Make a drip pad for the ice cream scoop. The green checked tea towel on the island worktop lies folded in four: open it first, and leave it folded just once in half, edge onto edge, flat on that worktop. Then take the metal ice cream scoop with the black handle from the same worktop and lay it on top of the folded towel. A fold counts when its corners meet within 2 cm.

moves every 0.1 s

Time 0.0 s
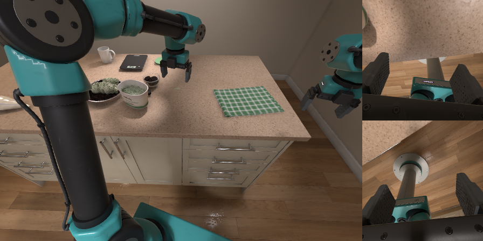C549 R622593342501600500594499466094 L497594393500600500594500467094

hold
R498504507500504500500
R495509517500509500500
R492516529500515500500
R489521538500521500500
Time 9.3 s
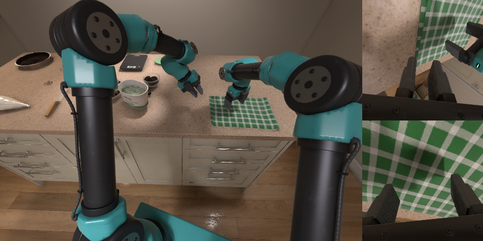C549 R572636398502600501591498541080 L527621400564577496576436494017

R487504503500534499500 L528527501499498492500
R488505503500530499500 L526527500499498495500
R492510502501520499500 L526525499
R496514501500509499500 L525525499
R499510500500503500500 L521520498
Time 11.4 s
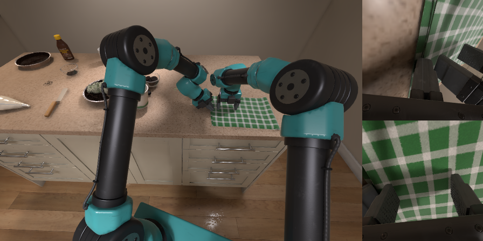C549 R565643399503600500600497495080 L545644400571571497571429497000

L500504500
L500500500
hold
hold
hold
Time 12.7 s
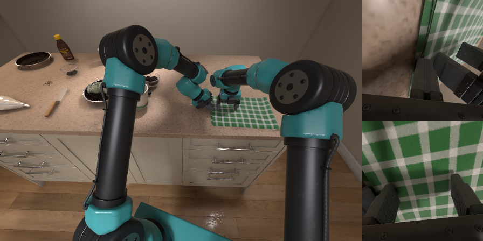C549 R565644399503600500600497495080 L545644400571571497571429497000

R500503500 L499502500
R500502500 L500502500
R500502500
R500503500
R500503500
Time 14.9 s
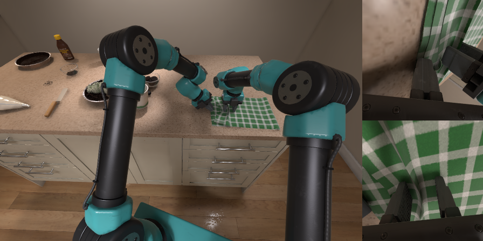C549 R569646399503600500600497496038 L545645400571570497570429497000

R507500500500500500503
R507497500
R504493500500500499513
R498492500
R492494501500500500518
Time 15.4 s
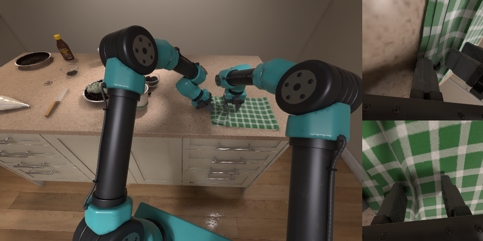C549 R570643399503600500600497496059 L544645400571570497570429497000

R489497501
R488499501500500500517
R490501500
R492503500
R495506500
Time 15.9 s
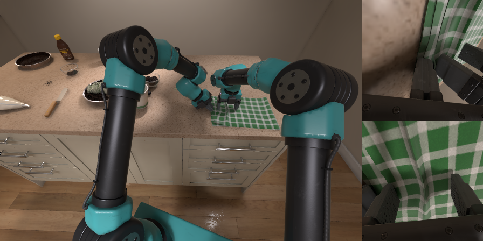C549 R565644399503600500600497496080 L544645400571570497570429497000

R498507501
R500506501
R501505500500500500489
R503503499
R506502500500500500482
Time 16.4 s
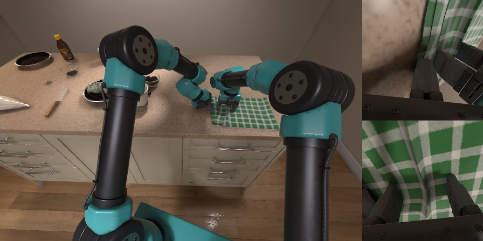C549 R565646399503600500600497496065 L545645400571570497570429497000

R507502500
R507501500500500500487
R507501499
R507501499500500499487
R507501500
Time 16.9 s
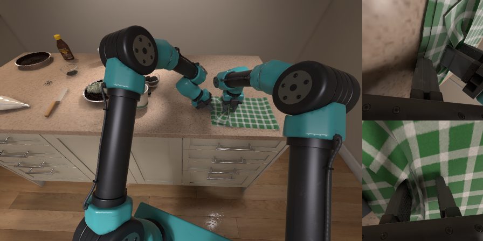C549 R569646399503600501600497496036 L545645400571570497570429497000

R507501500500500499490
R507501500500500500490
R505501500500500500490
R504500500500500500490
R503499500500500499491
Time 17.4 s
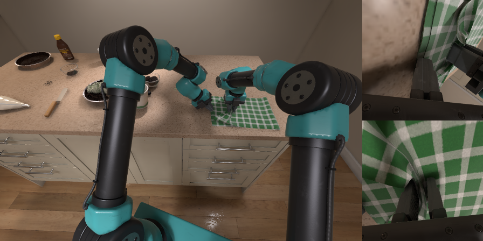C549 R572646399503600501600497496013 L545645400571570497570429497000

R502498500500500499492
R499497500500500500495
hold
hold
R500499500
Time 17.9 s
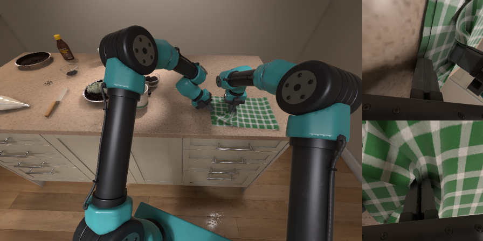C549 R572645399503600501600497495003 L544645400571570497570429497000

R500498500
R501494500
R503489500
R507482500
R511475500
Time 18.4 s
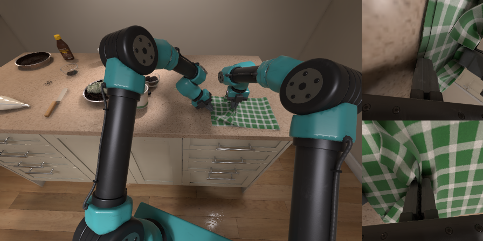C549 R573640399503600501600497496003 L544645400571570497570429497000

R514472500
R514473499
R509483499
hold
hold
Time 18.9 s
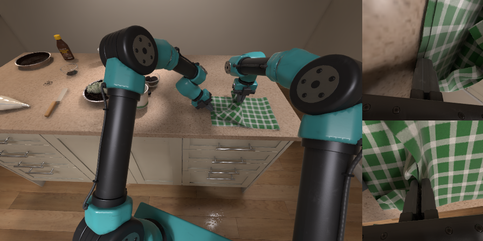C549 R578630398503600501600497495003 L544645400571570497570429497000

hold
hold
hold
hold
hold
R501500500
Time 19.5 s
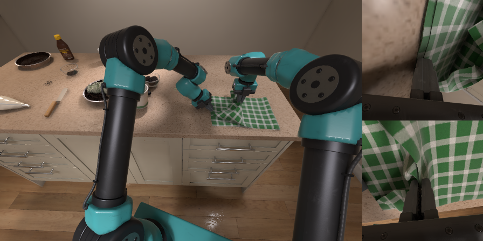C549 R578630398503600500600497495003 L544645400571570497570429497000

hold
hold
hold
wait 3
R495504501499500500500
R489509502
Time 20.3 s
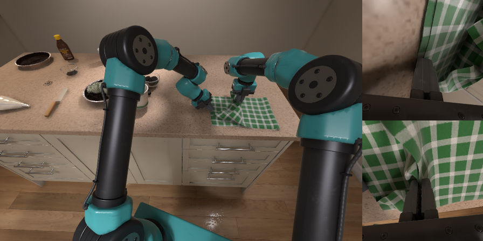C549 R577631399503600500600497495003 L544645400571570497570429497000

R483514502
R478518501
R477520501
R481520501
R485519500500500501500
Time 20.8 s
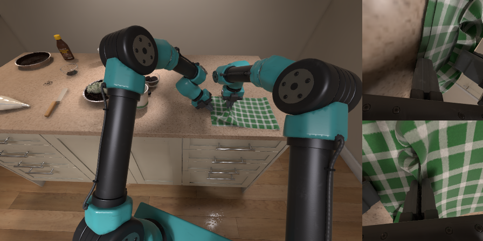C549 R566641399503600500600497495003 L544645400571570497570429497000

R489516500
R494511501
R499508500
R507507499
R513504499
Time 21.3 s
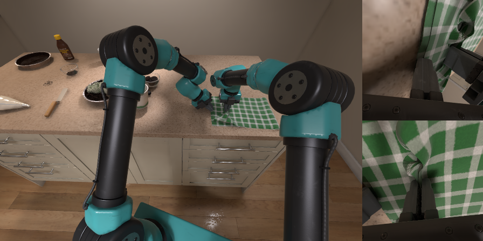C549 R566645399503600499600497495004 L545645400571570497570429497000

R518503499
R520503499
R520503499
R516504499500500500508
R509505500500500502500
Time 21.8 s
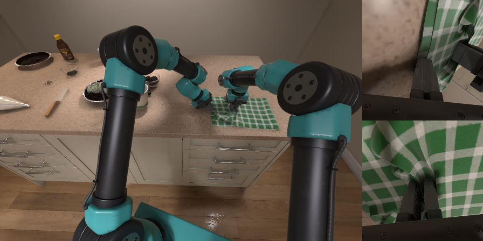C549 R574646399502600499600498495012 L545645400571570497570429497000

R501505500501500504517
R495502500501500505500
R493501500500500505520
R493501501500500505500
R493501501500500504519
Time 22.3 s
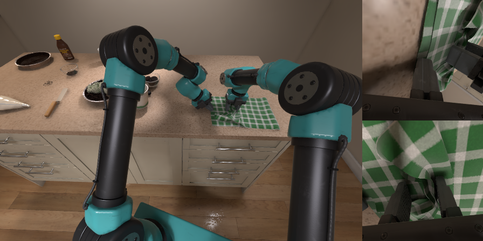C549 R572646399494600500600506495040 L545645400571570497570429497000

R493501500500500503500
R492502500500500502520
R492502500
R492502500499500501520
R492502500499500500500
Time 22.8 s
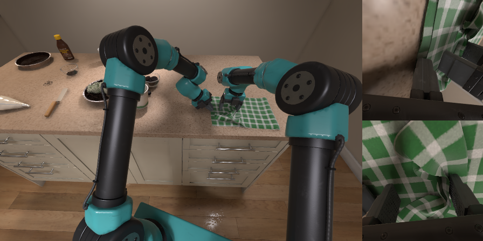C549 R567645399491600500600509495081 L545645400571570497570429497000

R493503500500500498500
R495504500500500496500
R497505499500499495500
R499505499499500495500
R499505500499500495500
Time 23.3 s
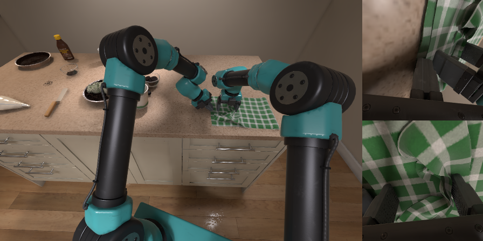C549 R565646399501600500600499495082 L544645400571570497570429497000

R499504500
hold
R500503499500500500500
hold
hold
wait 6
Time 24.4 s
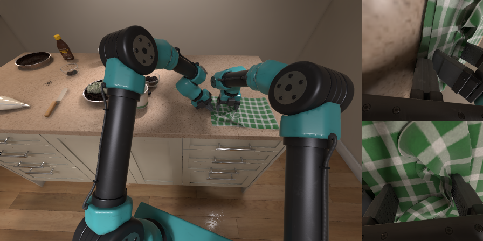C549 R565646399502600500600498496082 L544645400571570497570429497000

R500503500499500499490
R503503499
R505503499500500499490
R508503499500500499490
R508503499500500499490
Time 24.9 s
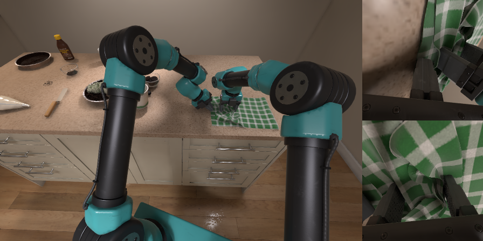C549 R567646399503600500600497496063 L545645400571570497570429497000

R508502499499500499490
R508502499499500498490
R508503500500500498490
R508503500500500498490
R509502499500500499490
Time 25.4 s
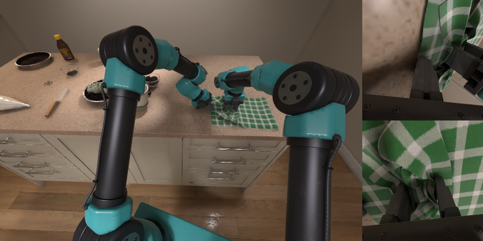C549 R570646399505600500600495496038 L545645400571570497570429497000

R509502499500500499490
R508501499500500500490
R506501500499500501490
R505501500500500501490
R503500500500500500491
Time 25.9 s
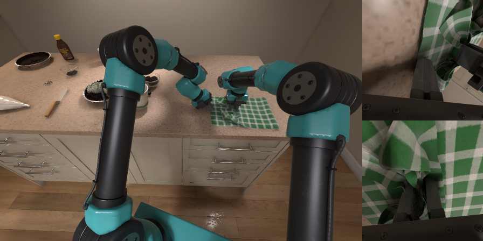C549 R574646399504600500600496496010 L545645400571570497570429497000

R503501500500501500493
R501502500500501500495
R501502500500500500500
hold
hold
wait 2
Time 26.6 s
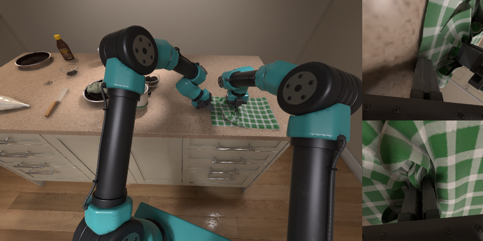C549 R574646399504600500600496496006 L545645400571570497570429497000

R500497500
R501493499
R503487499
R505481500
R508475500
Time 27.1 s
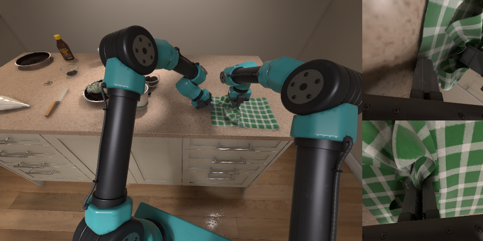C549 R576639399504600500600496496006 L544645400571570497570429497000

R511472500
R514472500
R515475500
R510485500
hold
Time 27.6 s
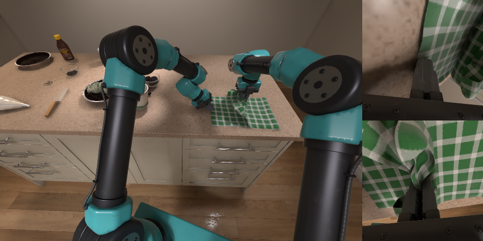C549 R582628399504600500600496495006 L544645400571570497570429497000

hold
R500500500
hold
hold
hold
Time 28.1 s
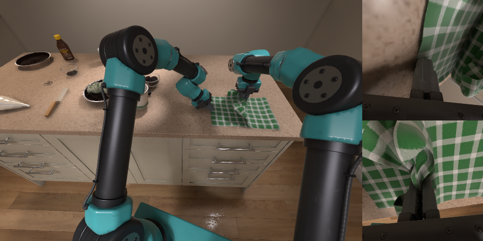C549 R582628399504600500600496495006 L544645400571570497570429497000

hold
hold
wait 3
R507491499500500501500
R516481499500500503500
R526472499500500504500
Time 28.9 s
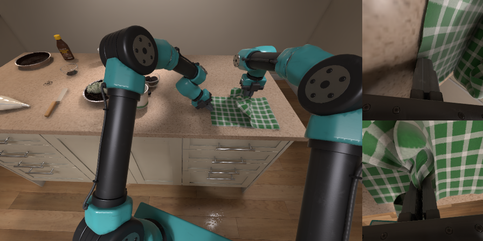C549 R587622398501600500600499496006 L544645400571570497570429497000

R532467499500500505500
R538466498501500506500
R542469498501500506500
R545474498500500506500
R546481498500500506500
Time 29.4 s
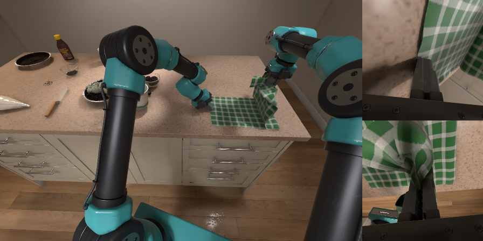C549 R606607397491600500600509496006 L544645400571570497570429497000

R549485498501500507500
R550489498503500507500
R552496498505501506500
R551503498507502506500
R550509498510503506500
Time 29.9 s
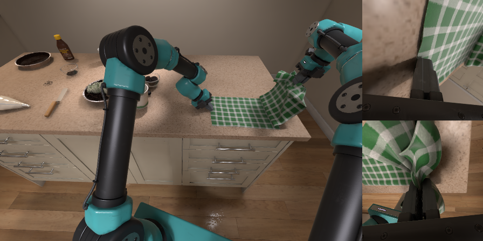C549 R636603396478597509597523495006 L545645400571570497570429497000

R550514498513504506500
R548520498513504505500
R546523498512503505500
R543529498512503505500
R538533498511504505500
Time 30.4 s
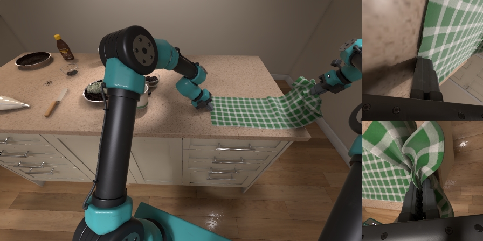C549 R659614395470591530595532496006 L544645400571570497570429497000

R533538498509504505500
R529542498508503505500
R523542499506502505500
R518539499504502504500
R510536500
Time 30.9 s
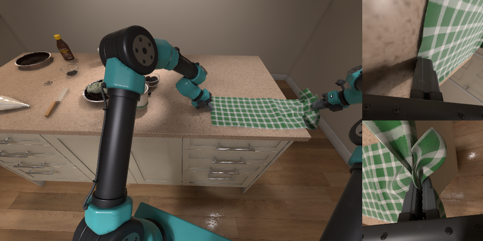C549 R674638394464583543591542496006 L544645400571570497570429497000

R504533500500500501500
R499531500498499501500
R498530499497499501500
R497526500497499500500
R498521500498499500500
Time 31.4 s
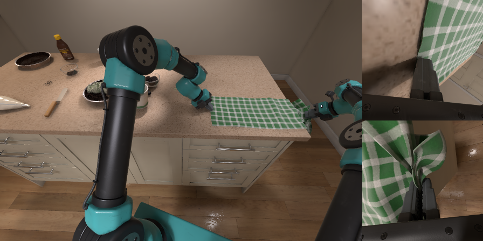C549 R674654394463584540591542496006 L544645400571570497570429497000

R498512500
hold
hold
R500500500
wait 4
R500500500500500500515
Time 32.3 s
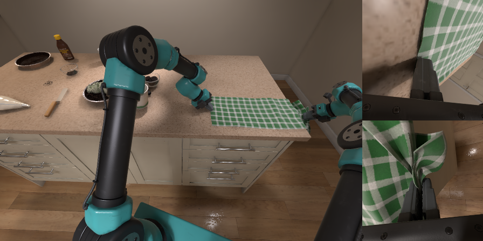C549 R673656394463584539591542496006 L544645400571570497570429497000

hold
hold
hold
R501499500500500500514
R502498500
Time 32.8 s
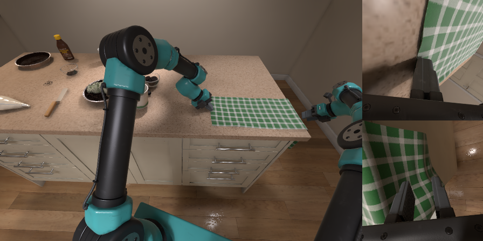C549 R674655394463584539591542496034 L544645400571570497570429497000

R504496498500500500519
R507494497
R510489494500500500512
R512483489
R514474484
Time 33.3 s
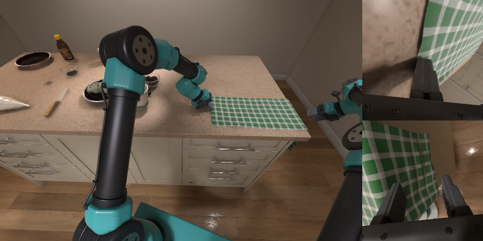C549 R679649391463584539591542496056 L544645400571570497570429497000

R512466480
R510460477
R506458474
R503459474
R500461476
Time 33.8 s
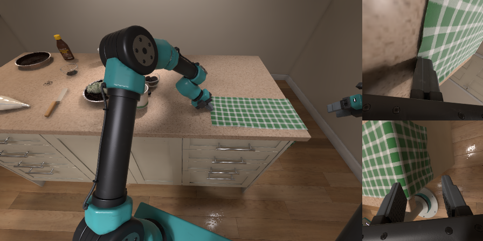C549 R682630379463584540591542496056 L544645400571570497570429497000

R499467480
R499475485
R500485491
R500494496
hold
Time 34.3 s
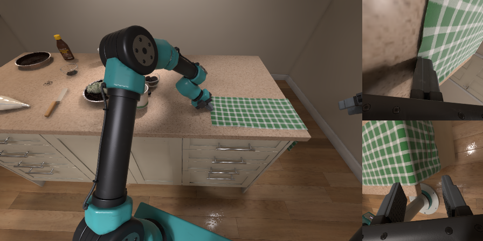C549 R682618372463584539591542496056 L544645400571570497570429497000

hold
hold
hold
hold
hold
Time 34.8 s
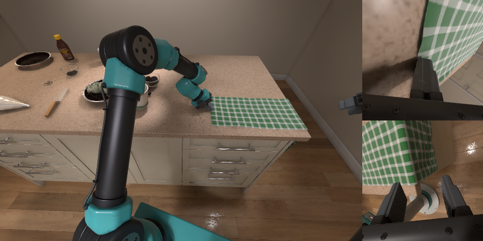C549 R682618372463584539591542496056 L544645400571570497570429497000

hold
hold
hold
hold
hold
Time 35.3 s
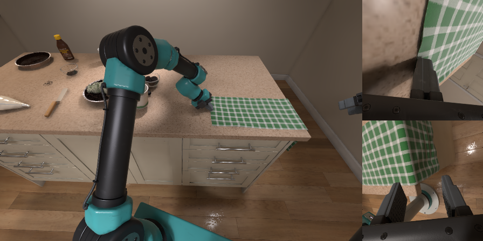C549 R682618372463584539591542496056 L544645400571570497570429497000

L498502500500500501500
L493503500500500504500
L488505500500500507500
L485507500501500509500
L484509501501500509500
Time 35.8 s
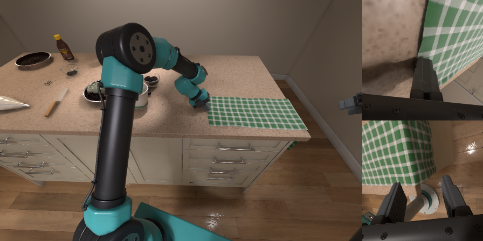C549 R682618372463584539591542496056 L540645400565576498576435497000

L484510500500500510500
L484511500500500510500
L483512500500500510500
L481512500500500511500
L481513499500500511500
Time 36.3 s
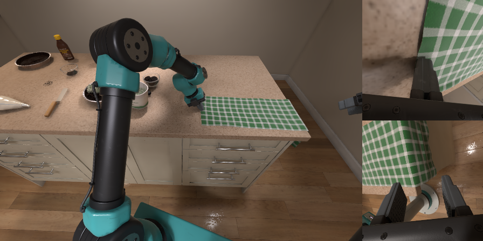C549 R682618372463584539591542496056 L531645401552585498585448496000

L481513499500500510500
L481512499500500510500
L481512499500500511500
L481512500500500511500
L480511500500500510500
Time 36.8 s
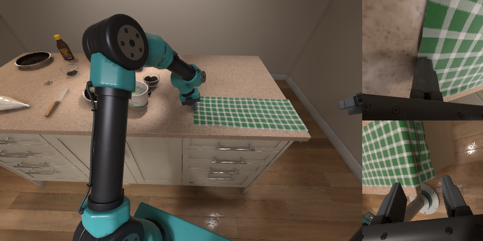C549 R682618372463584539591542496056 L521646401536593499593464496000

L478510500500500510500
L478510499500500510500
L479509499500500510500
L477509500500500510500
L476508500500500510500
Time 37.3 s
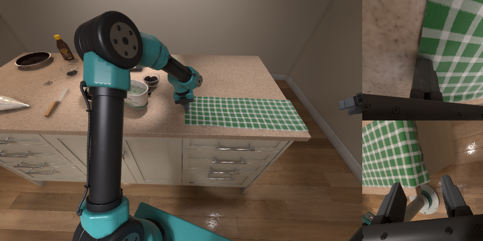C549 R682618372463584539591542496056 L510646401520598499598480496000

L476507500500500510500
L474506500500500509500
L472506501500500507500
L471505501500500505500
L473505500500500505500
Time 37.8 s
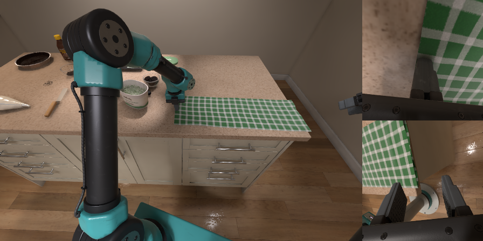C549 R682618372463584539591542496056 L496646401507600500600493496000

L475505500500500504500
L481504500500500503500
L489504500
hold
L498504500
hold
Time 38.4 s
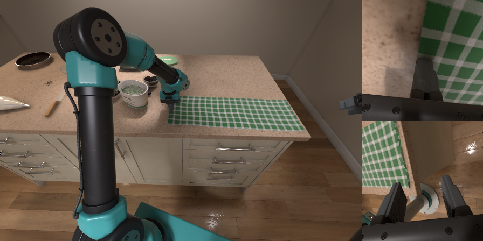C549 R682618372463584539591542496056 L490646401504600500600496495000

L497504500
L493503500
L489503500
L488503500
L489503500
